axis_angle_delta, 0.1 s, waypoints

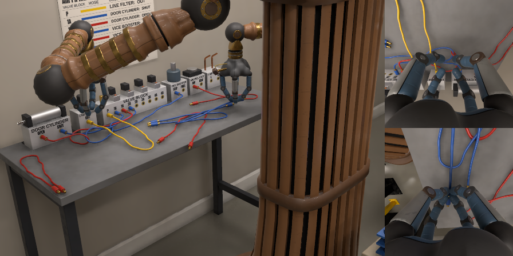R 489 -298 60, 0 0 -100, 65 -76 0, 2, tips 0 -10 179, 13 3 179, 2 12 174, -12 -2 174. L 649 306 149, 5 0 -100, -71 70 -3, 33, tips 0 26 179, 26 0 179, 0 -27 179, -27 0 179. Base. Camera -836 1109 766, 69 -60 -40, -67 -74 -4

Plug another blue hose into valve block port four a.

right position: 0.0 0.0 0.1; rotation: -0.10 0.99 -0.04 0.2; gripper: 0.0; thumb: 0.0 0.6 -0.4; index: -1.1 -0.3 -0.5; middle: -0.2 0.1 0.1; ring: -0.2 0.2 0.1
left position: 0.0 0.0 0.0; gripper: 3.3; thumb: 0.0 0.0 0.0; index: 0.1 0.0 0.0; middle: 0.0 0.0 0.0; ring: 0.0 0.0 0.0
base: 0.0 0.0 0.0
